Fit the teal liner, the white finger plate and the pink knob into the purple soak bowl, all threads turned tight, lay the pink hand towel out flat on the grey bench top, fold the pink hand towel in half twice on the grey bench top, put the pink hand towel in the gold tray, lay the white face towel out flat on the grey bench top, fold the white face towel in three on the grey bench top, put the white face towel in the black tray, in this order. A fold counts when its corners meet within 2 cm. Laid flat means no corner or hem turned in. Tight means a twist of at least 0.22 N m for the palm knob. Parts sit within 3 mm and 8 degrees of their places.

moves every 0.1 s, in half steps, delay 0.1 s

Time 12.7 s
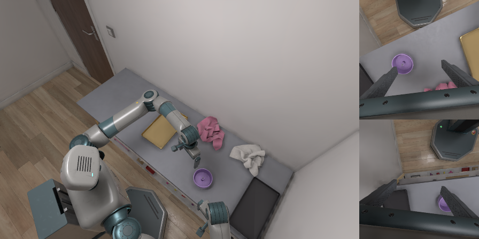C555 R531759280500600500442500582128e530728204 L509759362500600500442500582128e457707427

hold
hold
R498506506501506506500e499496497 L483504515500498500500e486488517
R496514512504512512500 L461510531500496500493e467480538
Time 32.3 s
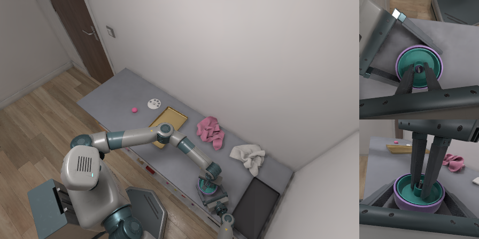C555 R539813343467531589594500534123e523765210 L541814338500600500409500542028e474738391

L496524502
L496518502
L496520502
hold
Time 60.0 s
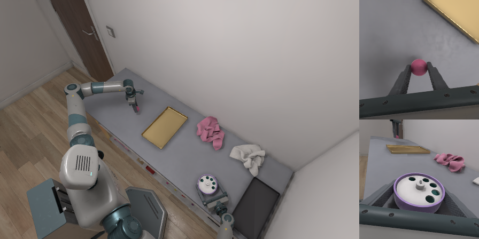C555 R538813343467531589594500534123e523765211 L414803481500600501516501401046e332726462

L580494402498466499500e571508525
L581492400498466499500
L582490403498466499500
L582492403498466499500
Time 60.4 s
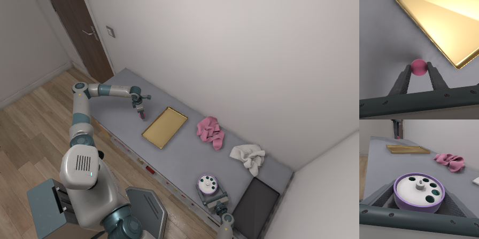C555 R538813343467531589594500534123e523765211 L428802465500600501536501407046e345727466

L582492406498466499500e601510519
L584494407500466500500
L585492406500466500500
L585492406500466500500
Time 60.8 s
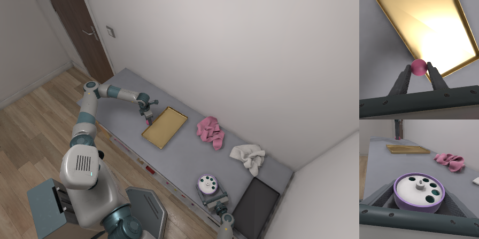C555 R538813343467531589594500534123e523765211 L443801448500600501554501416046e363729469

L586490404498466499500e624508501
L584490403498466499500
L583490402498466499500
L581492400498466499500
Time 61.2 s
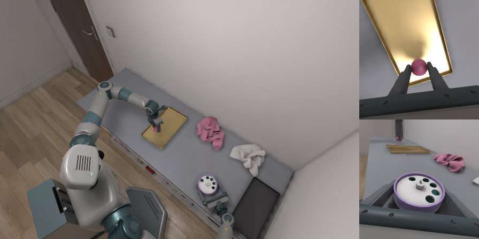C555 R539813343467531589594500534123e523765211 L458800432500600500570500429046e385731469

L582492403500466500500
L582492403500466500500e629506468
L580494405501466498500
L579494404499466497500
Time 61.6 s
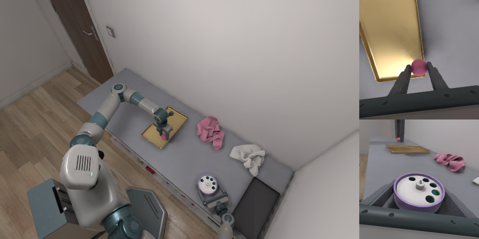C555 R539813343467531589594500534123e523765210 L473799415499600500584501445046e407732463

L578492405499466497500
L579492404498466499500
L582492403498466499500
L583490404498466499500
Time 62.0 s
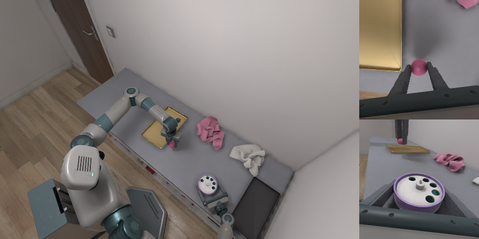C555 R539813343467531589594500534123e523765210 L488798398500600500593500464046e427734454

L582490406501466498500e606496425
L581490408501466498500
L581492408501466498500
L581494408499466497500
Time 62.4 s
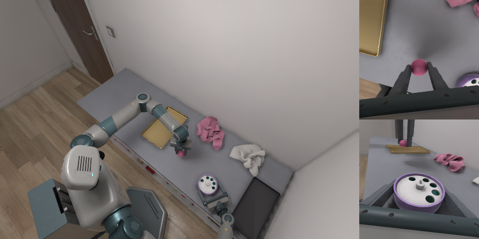C555 R539813343467531589594500534123e523765210 L503797381499600500599501484046e446733440

L580496409499466497500
L578494408499466497500
L578494405499466497500
L579490404499466497500
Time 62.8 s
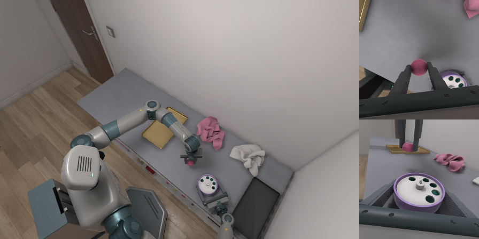C555 R539813343467531589594500534123e523765210 L517796365499600500600501505046e460733424

L580490402499466497500
L582492403499468497500
L581498408499468497500
L568506423499472497500
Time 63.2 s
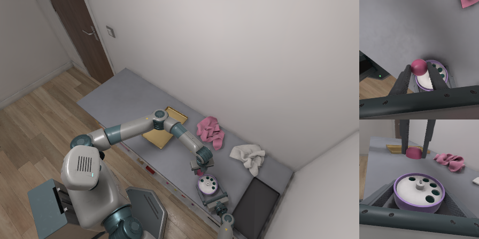C555 R539813343467531589594500534123e523765210 L532796348499600500597501525046e471732403

L553516442501478496500
L531526466
L514532483499494497500
L503524495
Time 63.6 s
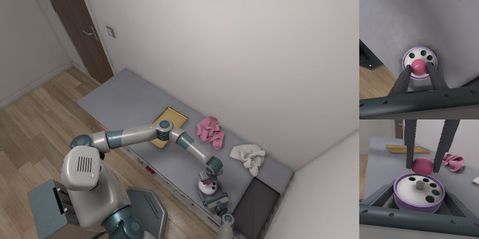C555 R539813342467531589594500534123e523765210 L541799338500600500593500537046e475733392

hold
hold
hold
hold
hold
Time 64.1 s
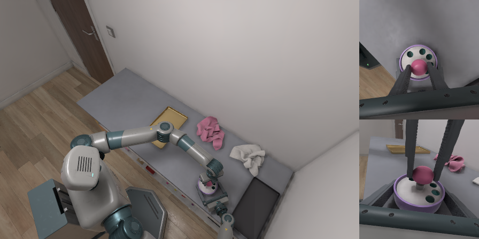C555 R539813343467531589594500534123e523765210 L541802338500600500593500537046e475735392

hold
L493496503
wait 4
L497500498
L495502497
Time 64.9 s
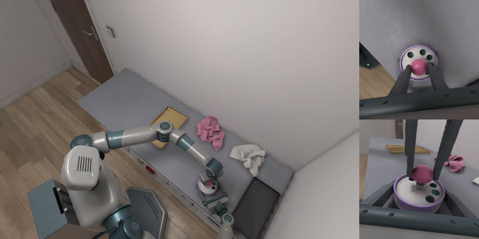C555 R539813343467531589594500534123e523765210 L541801338500600500593500537046e474735392

L495506497
L497506498
L497506501
L497506501
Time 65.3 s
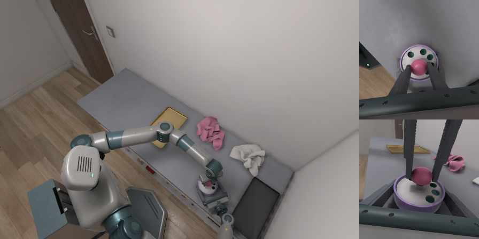C555 R539813343467531589594500534123e523765210 L541803337500600500593500537046e475735392

hold
hold
hold
L496500499
L496502499
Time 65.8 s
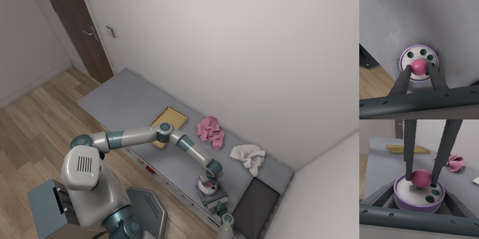C555 R539813343467531589594500534123e523765210 L541804337500600500593500537046e474736392

L497504501
L497504501
L497504501
L496504499
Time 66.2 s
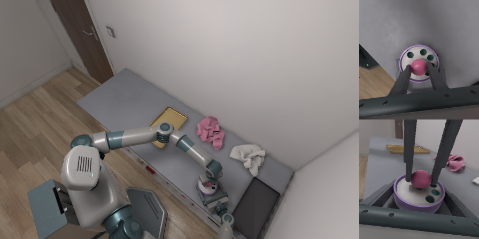C555 R539813343467531589594500534123e523765210 L541805337500600500593500537046e474736392

hold
hold
L497506501500532500500
L497506501500566500500
L497504501500590500500
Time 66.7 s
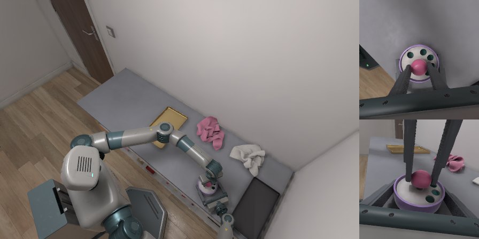C555 R539813343467531589594500534123e523765210 L541805337500600500596500528046e475736392

L497504501500598500500
L497504501500600500500
L497504501500600500500
L497504501500600500500
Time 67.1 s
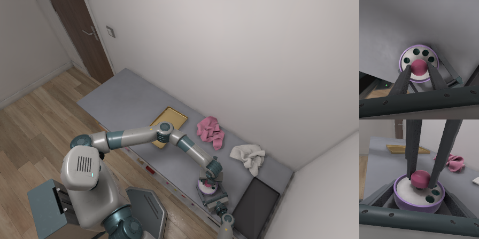C555 R539813343468531589594500534123e523765210 L541805337500600500596500471046e475734392

L497504501500598500500
L497504501500598500500
L497504501500600500500
L497504501501600498500
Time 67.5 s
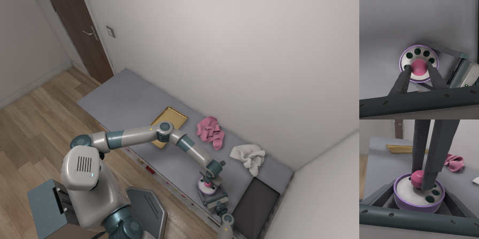C555 R539813342468531589594500534123e523765210 L541805337500600500563500422046e475733392

L497504501501600498500
L496504499500600500500
L496504499500594500500
L496504499500566500500
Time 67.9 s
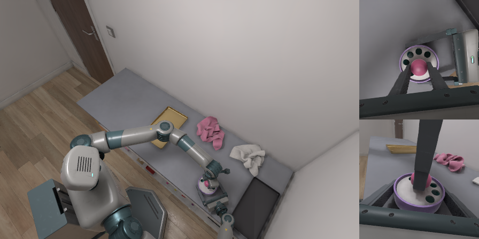C555 R539813342468531589594500534123e523765210 L541805337500600500508500400046e475732392

L496504499500534500500
hold
hold
hold
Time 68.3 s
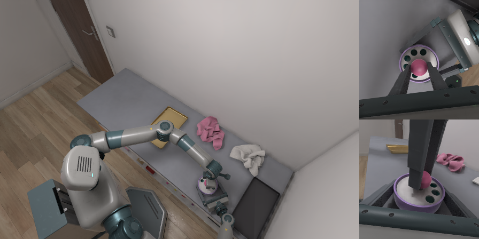C555 R539813342468531589594500534123e523765210 L541805337500600500487500401046e475732392

L497504501500540500500
L497504501500578500500
L497504501500608500500
L497504501500614500500
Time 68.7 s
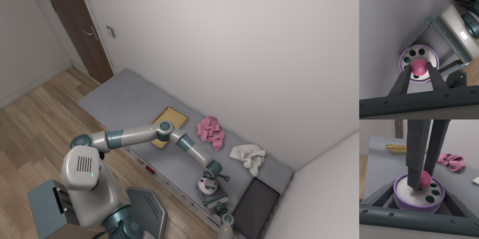C555 R539813342468531589594500534123e523765210 L541805337500600500460500408046e475731392

L497504501500616500500
L497504501500616500500
L497504501500616500500
L497504501500616500500
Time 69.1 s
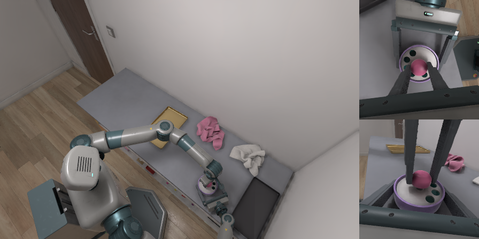C555 R539813342468531589594500534123e523765210 L540805337500600500411500455046e475730392

L497504501500616500500
L497504501500616500500
L497504501500616500500
L497504501500616500500
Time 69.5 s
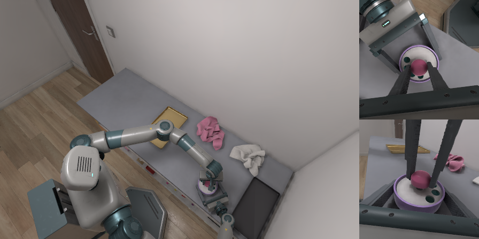C555 R539813342468531589594500534123e523765210 L540805337500600500403500523046e475730392

L497504501500616500500
L496504499500616500500
L496504499500616500500
L497504501500616500500
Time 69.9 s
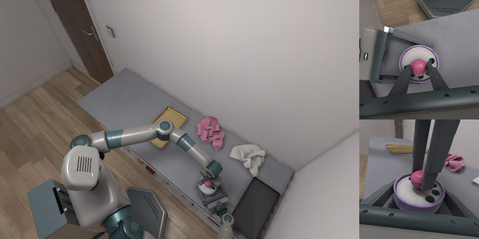C555 R539813342468531589594500534123e523765210 L540805337500600500440500580046e475729392

L497504501500616500500
L497504501500616500500
L497504501500616500500
L497504501500610500500
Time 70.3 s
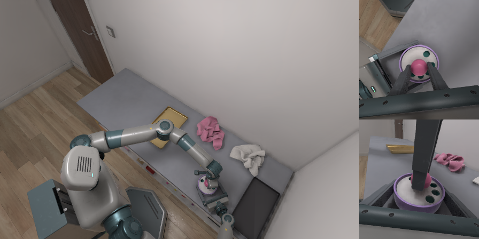C555 R539813342468531589594500534123e523765210 L541805337500600500506500600046e475729392

L497504501500578500500
hold
hold
hold
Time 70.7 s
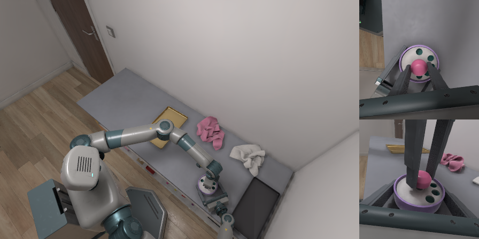C555 R539813342468531589594500534123e523765210 L541805337500600500546500589046e475728392

hold
L497504501500502500514
hold
hold
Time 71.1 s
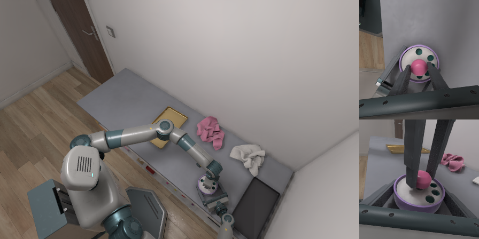C555 R538813343467531589594500534123e523765210 L541805337500600500547500588060e475729391

hold
L494496501501476498500
L496496502501434498500
L496498502500394500500
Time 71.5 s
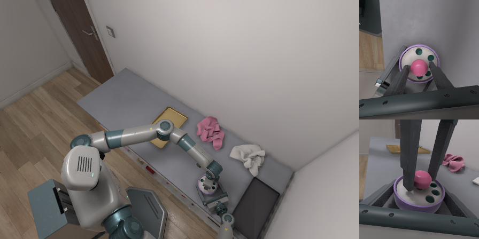C555 R539813343467531589594500534123e523765210 L541805337500600500540500591060e475729392

L497498501498374499500
L496498499498370499500
L496496499500370500500
L497496501500368500500e500512493
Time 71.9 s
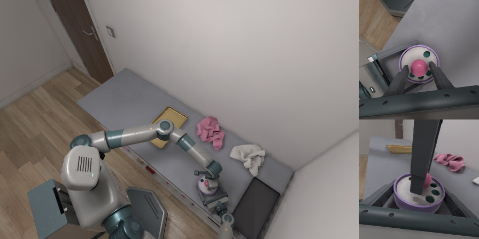C555 R539813343467531589594500534123e523765210 L541806337500600500468500595060e475729392

L497498501500368500500
L497498501498368499500
L497498501498370499500
L497498501500370500500
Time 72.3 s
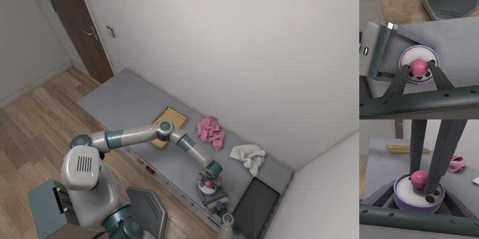C555 R539813343467531589594500534123e523765210 L541805337500600500410500543060e475730392

L496498499500370500500
L496498499500368500500
L496498499501368498500
L496496502501368498500
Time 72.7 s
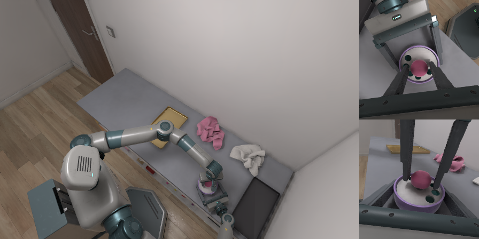C555 R539813343467531589594500534123e523765210 L541806337500600500406500466060e475731392

L497496501501370498500
L497496501498370499500
L496498499498368499500
L496498502500368500500
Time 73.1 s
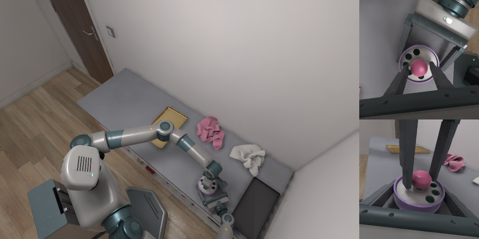C555 R539813343467531589594500534123e523765210 L541805337500600500459500409060e475732392

L496498502500368500500
L497498501500370500500
L497498501501370498500e500516493
L497498501501370498500
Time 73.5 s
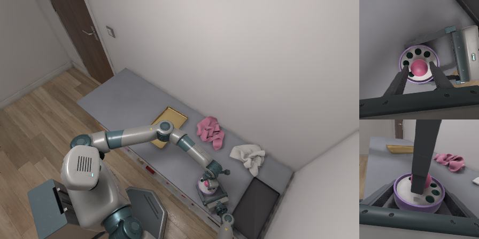C555 R539813343467531589594500534123e523765210 L541806337500600500536500407060e475733392

L498498499500368500500
L497498498500368500500
L497498501500368500500
L497496501501370498500
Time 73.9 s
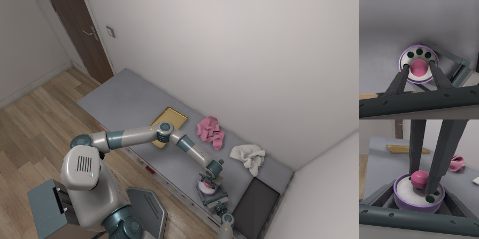C555 R539813343467531589594500534123e523765210 L541806337500600500592500461060e475735391

L497496501501370498500
L496496499500392500500
L496498499500434500500
hold
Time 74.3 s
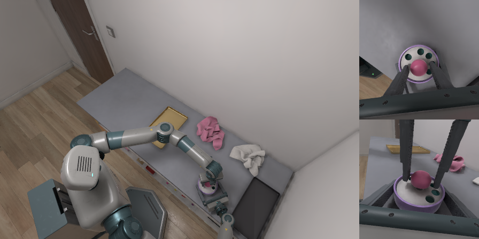C555 R539813343467531589594500534123e523765210 L541805337500600500595500532060e475736391

hold
hold
hold
L497498501498500499497
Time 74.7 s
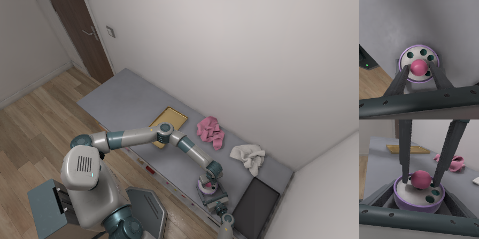C555 R539813343467531589594500534123e523765210 L541805337500600501593500538060e475736391

hold
L497496501500500500497
hold
L496496499500500500497
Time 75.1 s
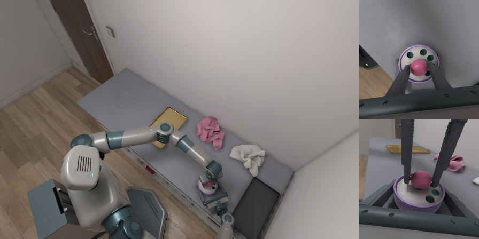C555 R539813343467531589594500534123e523765210 L541805337500600500593500538054e475736391

hold
L497498501500500500497
hold
L497498501500500500497
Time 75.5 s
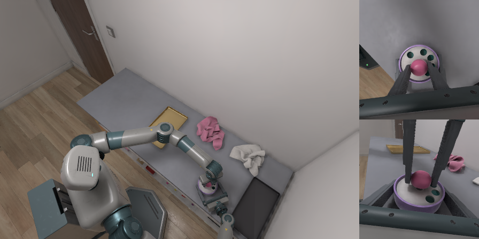C555 R539813343467531589594500534123e523765210 L541805337500600500593500538048e475736391

hold
L496498502500500500497
hold
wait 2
L497498501501542498500
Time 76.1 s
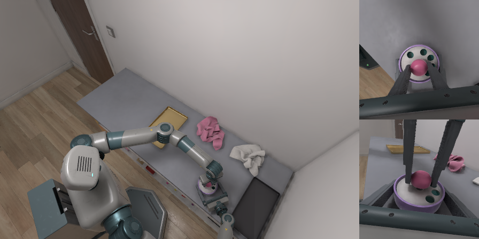C555 R539813343467531589594500534123e523765211 L541805337500600500593500538047e475736391

L497498501501584498500
L497498501500614500500
L496498502500620500500
L496498502500622500500
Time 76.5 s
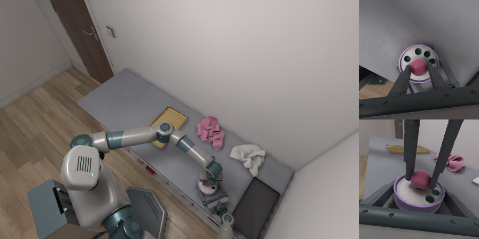C555 R539813343468531589594500534123e523765211 L541805337500600500598500482047e475735391

L497498501500622500500
L497498501500622500500
L497498501500622500500
L497498501500624500500
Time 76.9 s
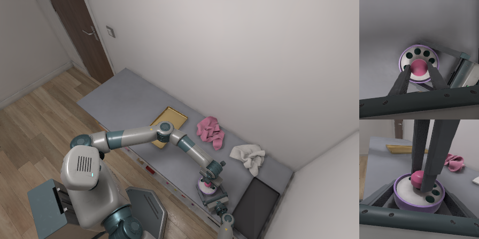C555 R539813343468531589594500534123e523765211 L541805337500600500560501420047e475733391

L497498501500624500500
L497498501498622499500
L499498502498622499500
L497498501498622499500
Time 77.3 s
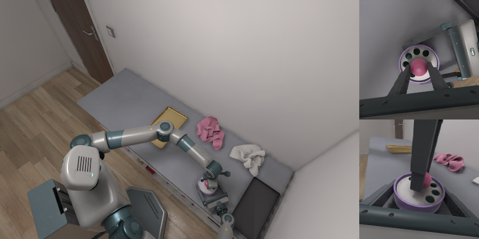C555 R539813343468531589594500534123e523765210 L540806337500600500490500401047e475732392

L497498501500622500500
L497498501501622498500
L498498499500622500500
L497498501500624500500
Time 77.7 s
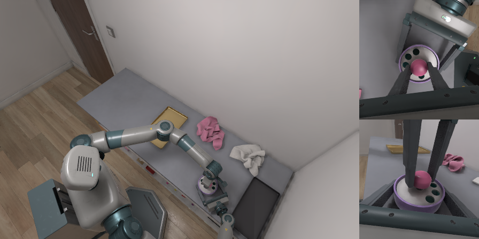C555 R539813342468531589594500534123e523765210 L540806337500600500425500434047e475731392

L497498501500624500500
L496498499500622500500
L496498499500622500500
L497496498500622500500
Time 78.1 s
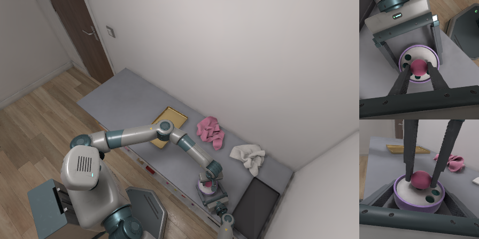C555 R538813342467531589594500534123e523765210 L540806337500600500400500502047e475730392

L497496498500622500500
L497496498500622500500
L496496499500622500500
L496496499500624500500
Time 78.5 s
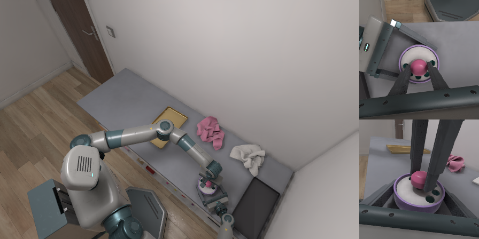C555 R538813342467531589594500534123e523765210 L540806337500600500428500569047e475729392

L496496499500624500500
L497496501500624500500
L496496499500622500500
L496498499500622500500
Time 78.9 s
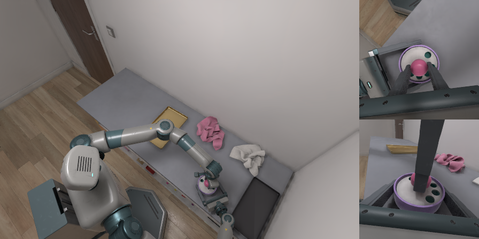C555 R538813343467531589594500534123e523765210 L541805337500600500494500600047e475729392

L496498499500616500500
L494498501500582500500
hold
L494496501500512500500
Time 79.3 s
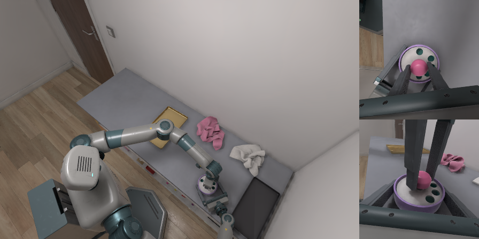C555 R538813343467531589594500534123e523765210 L541806337500600500546500589047e475729392

hold
hold
L497496501500498500513
hold
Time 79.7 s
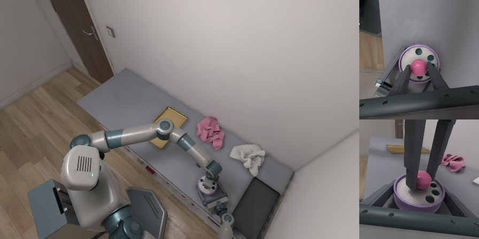C555 R538813343467531589594500534123e523765210 L541806337500600500547500588052e475728392

hold
L497498501500500500500
L494498501500492500500
L494498501500456500500
L496498502500414500500
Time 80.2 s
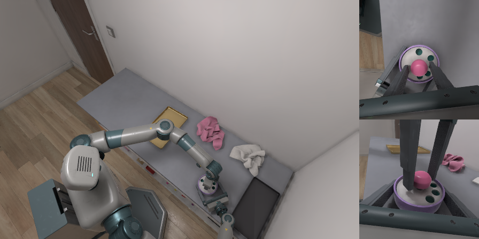C555 R539813343467531589594500534123e523765210 L540805337500600500544500590060e475728392

L497498501500382500500e499512494
L498498499500372500500
L497498501500370500500
L497498501501368498500
